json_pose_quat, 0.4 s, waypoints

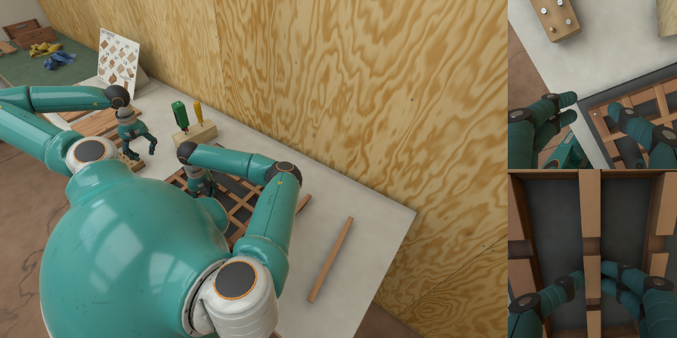R 269 172 35, 5 -3 -100, 100 3 5, 15, tips 0 -16 145, 12 16 146, -12 16 147. L 217 430 148, 0 0 -100, 90 -44 0, 33, tips 0 26 145, 12 -25 146, -12 -25 147. Base. Camera -32 -346 794, 50 46 -73, 65 -76 -3
{"right": {"position": [0.269, 0.172, 0.035], "rotation": [0.028, 0.698, 0.716, 0.006], "gripper": 0.015, "thumb": [0.000, -0.016, 0.145], "index": [0.012, 0.016, 0.146], "middle": [-0.012, 0.016, 0.147]}, "left": {"position": [0.217, 0.430, 0.148], "rotation": [0.000, 0.847, 0.531, -0.002], "gripper": 0.033, "thumb": [0.000, 0.026, 0.145], "index": [0.012, -0.025, 0.146], "middle": [-0.012, -0.025, 0.147]}, "base": [0.000, 0.000, 0.000]}

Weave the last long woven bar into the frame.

{"right": {"position": [0.275, 0.147, 0.066], "rotation": [0.024, 0.698, 0.716, 0.001], "gripper": 0.033, "thumb": [0.000, -0.025, 0.145], "index": [0.012, 0.025, 0.146], "middle": [-0.012, 0.026, 0.146]}, "left": {"position": [0.271, 0.348, 0.147], "rotation": [0.000, 0.894, 0.448, -0.002], "gripper": 0.034, "middle": [-0.012, -0.025, 0.146]}, "base": [-0.001, 0.000, 0.000]}
